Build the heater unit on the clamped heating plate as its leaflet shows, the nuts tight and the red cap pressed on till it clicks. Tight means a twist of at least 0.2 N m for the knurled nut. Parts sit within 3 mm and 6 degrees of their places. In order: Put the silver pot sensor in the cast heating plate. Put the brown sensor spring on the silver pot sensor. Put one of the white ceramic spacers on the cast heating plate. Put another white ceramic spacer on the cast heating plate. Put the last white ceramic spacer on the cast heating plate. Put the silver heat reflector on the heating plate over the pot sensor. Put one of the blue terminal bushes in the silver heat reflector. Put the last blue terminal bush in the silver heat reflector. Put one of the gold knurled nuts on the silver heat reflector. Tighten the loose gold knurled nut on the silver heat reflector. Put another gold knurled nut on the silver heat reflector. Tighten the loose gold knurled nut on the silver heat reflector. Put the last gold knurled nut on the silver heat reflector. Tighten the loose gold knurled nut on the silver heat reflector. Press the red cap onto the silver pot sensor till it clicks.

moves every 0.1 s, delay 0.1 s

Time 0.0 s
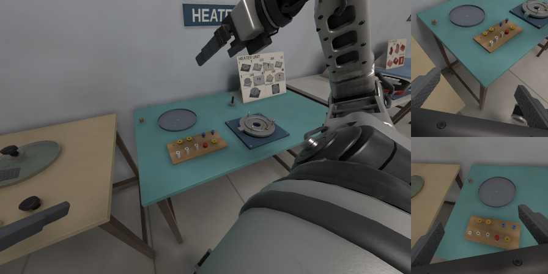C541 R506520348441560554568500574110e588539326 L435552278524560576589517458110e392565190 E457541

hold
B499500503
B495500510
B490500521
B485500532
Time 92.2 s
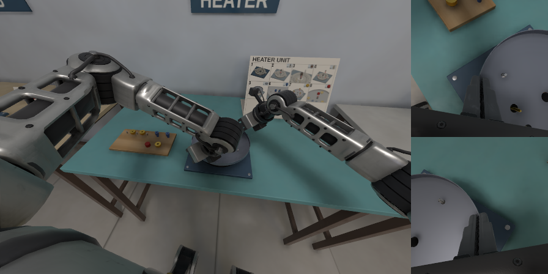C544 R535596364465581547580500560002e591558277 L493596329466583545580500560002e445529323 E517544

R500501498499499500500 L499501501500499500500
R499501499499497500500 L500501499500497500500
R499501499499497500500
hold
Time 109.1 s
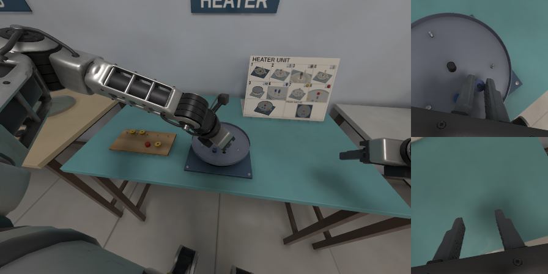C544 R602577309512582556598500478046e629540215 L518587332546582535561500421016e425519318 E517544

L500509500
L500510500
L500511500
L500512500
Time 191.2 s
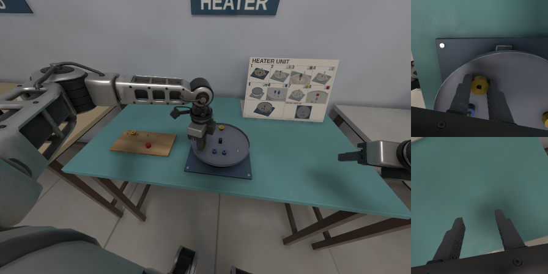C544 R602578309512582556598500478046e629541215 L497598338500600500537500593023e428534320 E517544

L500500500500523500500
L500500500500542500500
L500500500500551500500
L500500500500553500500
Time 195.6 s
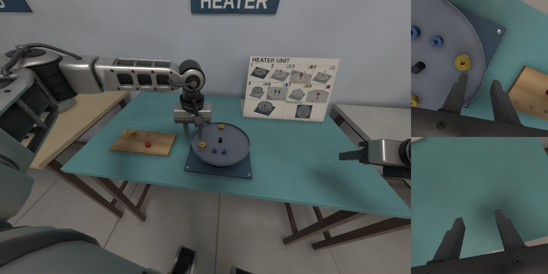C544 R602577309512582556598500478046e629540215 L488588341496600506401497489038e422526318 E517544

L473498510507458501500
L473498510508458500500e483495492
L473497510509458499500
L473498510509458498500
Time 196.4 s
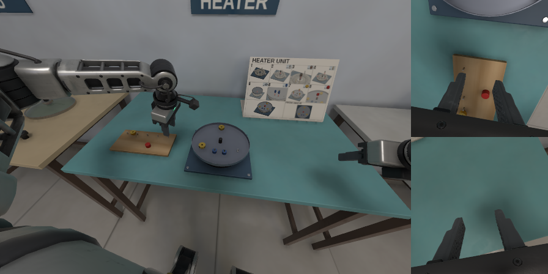C544 R602578309512582556598500478046e629540215 L464587350485597518480515403040e408526311 E517544

L473504510511459494500
L473504510512460494500e487501490
L474504510513460494500
L474505509514460494500
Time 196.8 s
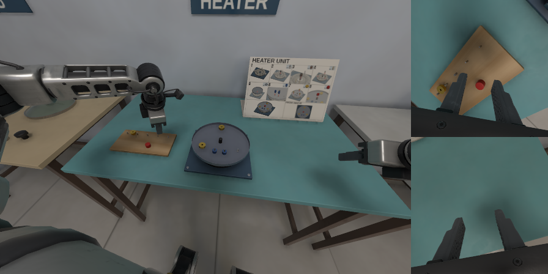C544 R602578309512582556598500478046e629540215 L453588354480595524540531414037e402528306 E517544

L473506509515461493505
L473507510516461492500
L474507510516461491500
L474508510516462490500
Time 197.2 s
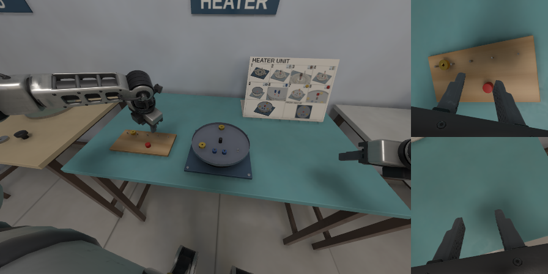C544 R602578309512582556598500478046e629540215 L441591358474591532583538460042e396530302 E517544

L474508509517462490500
L474508509518462489500
L475508509518463488500e492503491
L475509509518464487500e492501491
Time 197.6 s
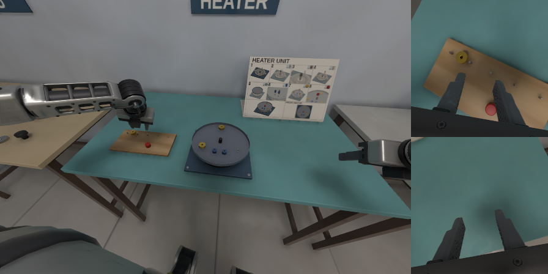C544 R602578309512582556598500478046e629540215 L430595362468587538594526521042e392533298 E517544

L475509509518466488500
L476509509515475491500
L479507508511485495500
L487504504
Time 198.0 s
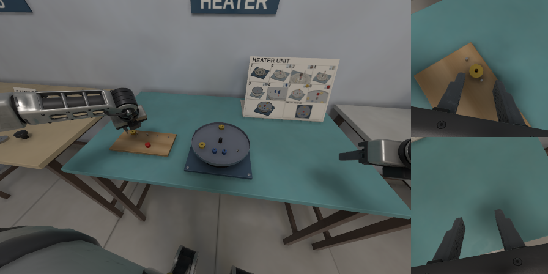C544 R602578309512582556598500478046e629540215 L419598366463582544578502562042e389534294 E517544

L496501501502498500500
hold
hold
L499508503499501500500
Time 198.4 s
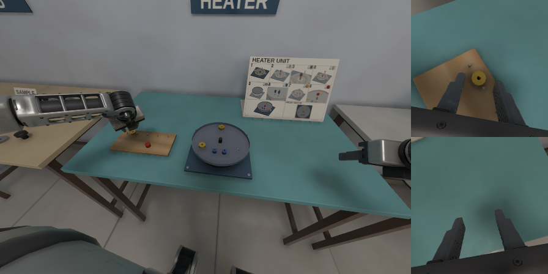C544 R602578309512582556598500478046e629540215 L417599367462581545576499565042e388535293 E517544

L497516506498501501500
L496518506
L497515505
L497512504
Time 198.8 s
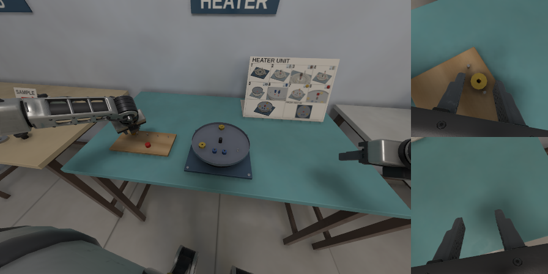C544 R602578309512582556598500478046e629540215 L416605369462581544576501565042e390536295 E517544

L497510503
L498508502
L499505502
hold
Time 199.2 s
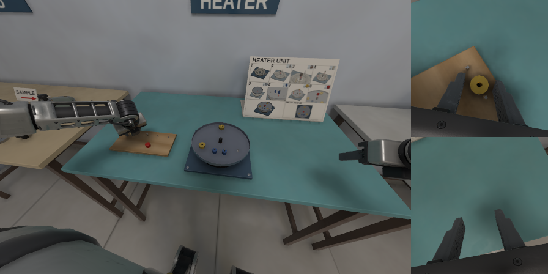C544 R602578309512582556598500478046e629540215 L415609370462581544576501565042e391538296 E517544

hold
L500500500500501499460
L500500500500501499460
L500500500500500500475
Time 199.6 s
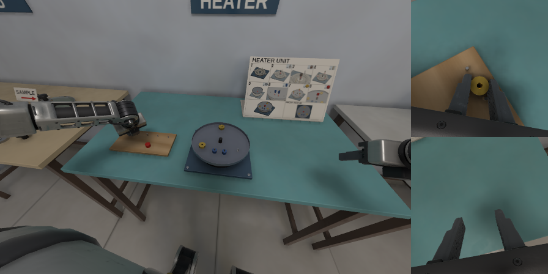C544 R602578309512582556598500478046e629540215 L415609370463582544577500564025e391538296 E517544

hold
hold
hold
L501487500
L504474499500501500500
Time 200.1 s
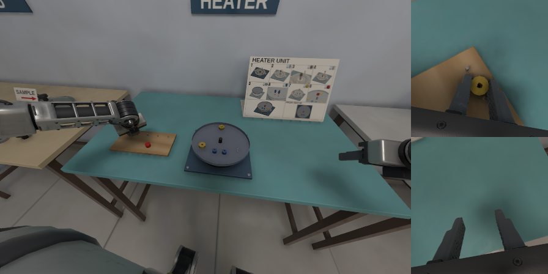C544 R602578309513582556598500478046e629540215 L415609370462581544577501564024e391538296 E517544

L515470496500504500500
L528474492500509500500
L541479488500513500500
L549483485500516500500e505493507
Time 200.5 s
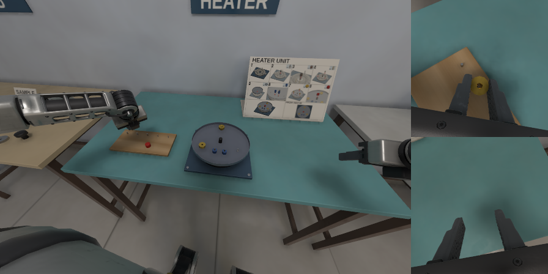C544 R602578309513582556598500478046e629540215 L421598368466581547581500559024e390535294 E517544

L553485485500517500500
L553486485500517500500
L554486484499517500500
L554486484499517500500
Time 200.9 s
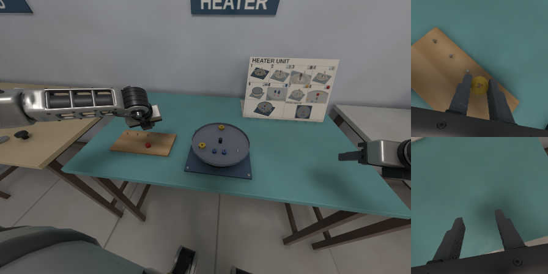C544 R602578309513582556598500478046e629541215 L443592362478581554593501537024e393534299 E517544

L554489484500517499500
L554491483500517499500e522497519
L555493483500517500500e526495521
L556494483500517500500e530495522
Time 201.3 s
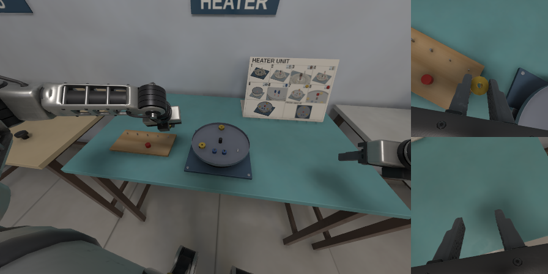C544 R602578309513582556598500478046e629541215 L464587356491582557599500516024e401533306 E517544

L556496482500517499500
L555498482500517499500
L555500482500517500500
L555502482500517500500
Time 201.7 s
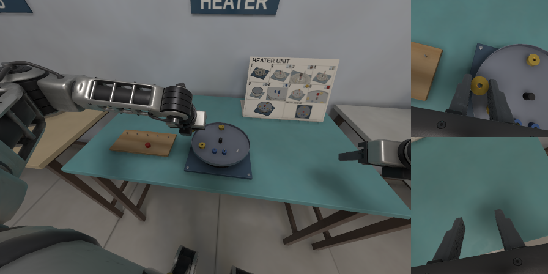C544 R602578309513582556598500478046e629540215 L488584348506581558600500490024e415532315 E517544

L555502482500517499500e539499513
L555503482500517499500
L553503482500516500500
L548505483499515500500
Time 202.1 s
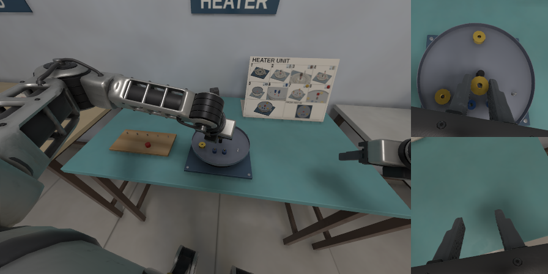C544 R602577309513582556598500478046e629540215 L515585340522581554593500462024e432532321 E517544

L534511488500511499500
L518517494500506499500
L506513498
hold
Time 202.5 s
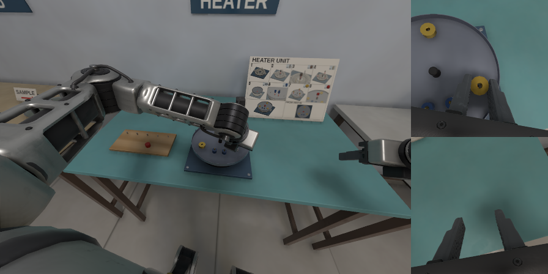C544 R602577309513582556598500478046e629540215 L530589334530582549586500448024e444536323 E517544

hold
hold
hold
L500501500
L500503501
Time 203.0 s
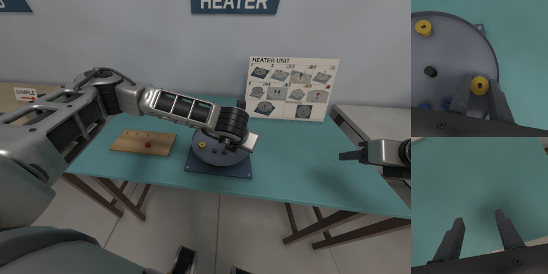C544 R602577309512582556598500478046e629540215 L531591334530582549585500448024e444537323 E517544

L500506501
L500507500
L500507500
L500507500
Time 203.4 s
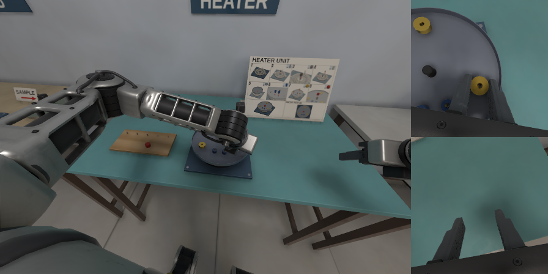C544 R602577309512582556598500478046e629540215 L531593335530582549585500448024e444538323 E517544

L500506500
L500505500
L500503500
hold
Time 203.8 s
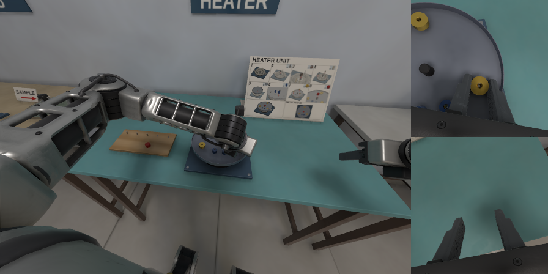C544 R602577309513582556598500478046e629540215 L531596335530582549585500448024e444539323 E517544

L500501500
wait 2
L500501500500500500514
L500501500500500500510
hold
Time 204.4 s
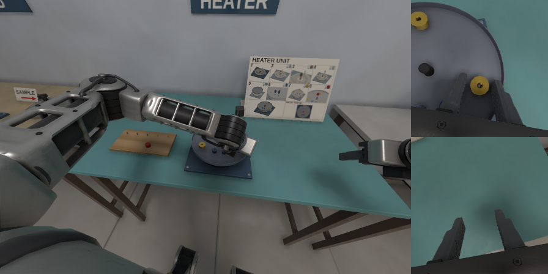C544 R602578309512582556598500478046e629540215 L531596335530582549585500448035e444540323 E517544

hold
L499501500495500503500e504494500
L499502500486500509500
L499501499478493511500
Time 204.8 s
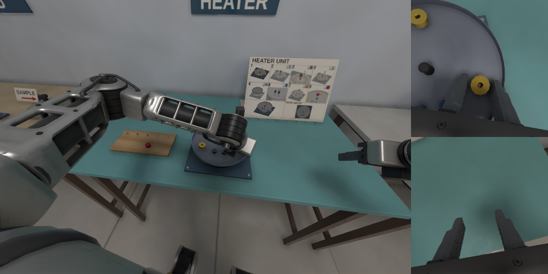C544 R602578309512582556598500478046e629541215 L531598335527585544585500448034e445540323 E517544

L499502498473481509500
L499502498473470507500
L499502498474463508500
L500501498480460507500
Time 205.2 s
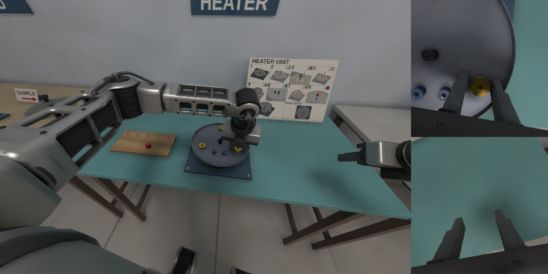C544 R602579309513582556598500478046e629541215 L530599334507599513598496479034e453539323 E517544

L500500498490460503500
L500500499498463500500
L499500501500469500500
L500500501500480500479
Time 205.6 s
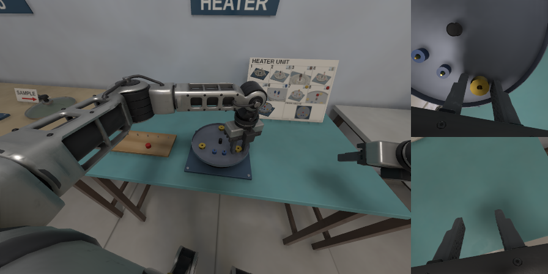C544 R602579309513582556598500478046e629541215 L530599333500600500593500535034e459541322 E517544

L500500500500491500500
hold
hold
L500500500500513500500
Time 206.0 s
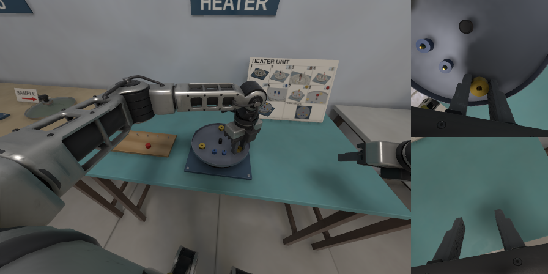C544 R602579309512582556598500478046e629541215 L530599334500600500588500548025e459541322 E517544

L500500500500534500500
L500500500500549500500
L500500500500554500500
L500500500500554500500
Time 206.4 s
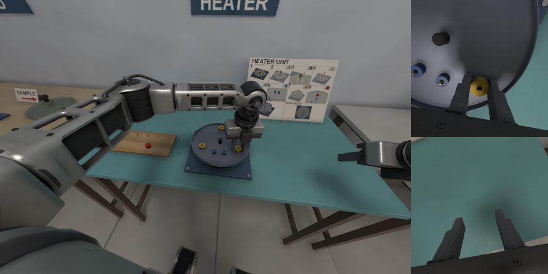C544 R602579309512582556598500478046e629541215 L530599334500600500600500506025e459541322 E517544

L500500500500554500500
L500500500500555500500
L499500500500555500500
L499500500500554500500
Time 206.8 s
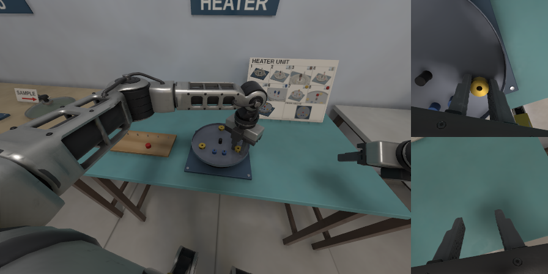C544 R602579309512582556598500478046e629541215 L530599334500600500566500425025e459540322 E517544

L499500500500554500500
L499500500500555500500
L499500500500555500500
L499500500500554500500
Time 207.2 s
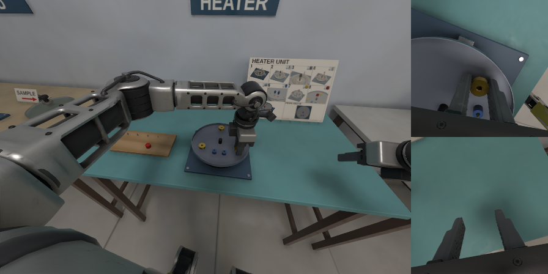C544 R602579309512582556598500478046e629541215 L530599334500600500500500400025e459539322 E517544

L499500500500554500500
L499500500500554500500
L499500501500554500500
L499500501500555500500
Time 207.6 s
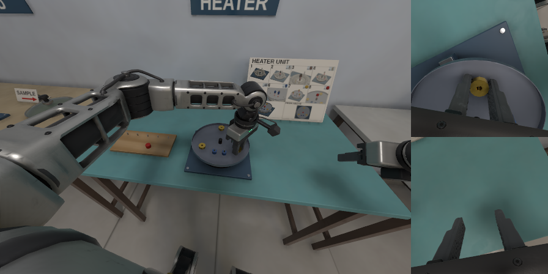C544 R602579309512582556598500478046e629541215 L530599333500600500421500439025e459538322 E517544

L499500501500555500500
L500500501500554500500
L500499501500554500500
L500499501500554500500
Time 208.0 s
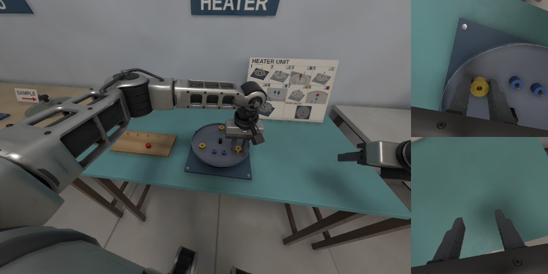C544 R602579309512582556598500478046e629541215 L530599333500600500401500515025e459538322 E517544

L500499501500554500500
L500499501501555500500
L500499501501555500500
L500499501500542500500
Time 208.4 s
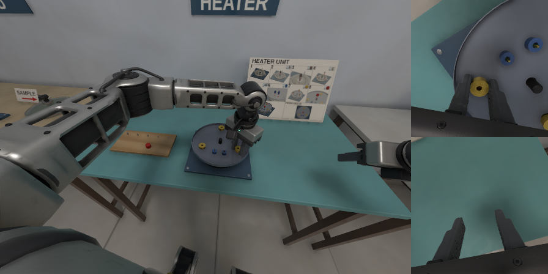C544 R602579309512582556598500478046e629541215 L530599333500600500444500583025e459537322 E517544

L500499500500520500500
hold
L500499500500501500500
hold
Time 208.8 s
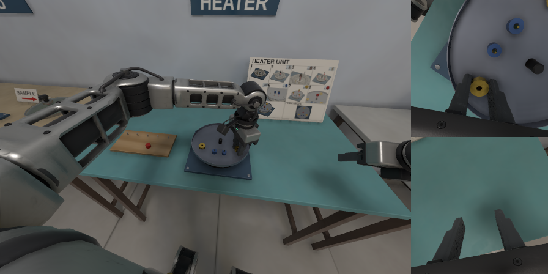C544 R602579309512582556598500478046e629541215 L530599333500600500468500595025e459537322 E517544

hold
L500499500500500500515
L500499500500500500509
hold
